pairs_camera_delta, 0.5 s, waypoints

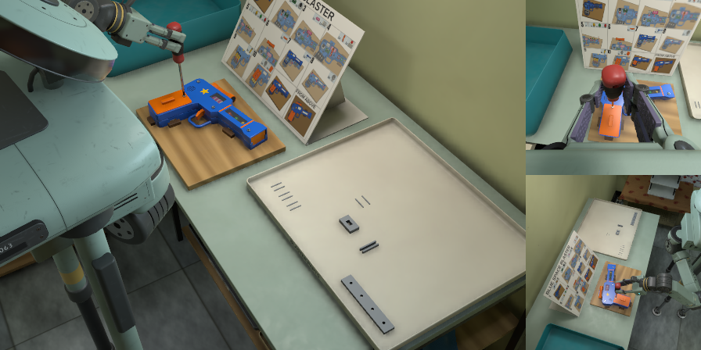R -211 -315 1408, 65 10 76, 60 54 -59, 32. Base. Camera 1004, -3 -71 -71

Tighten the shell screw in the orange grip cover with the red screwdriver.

position x=+0 y=-1 z=+7 rotation rx=+0.8 ry=+22.8 rz=+23.8 grip=-32 | base forward=+0 left=+0 turn_left=+0.0
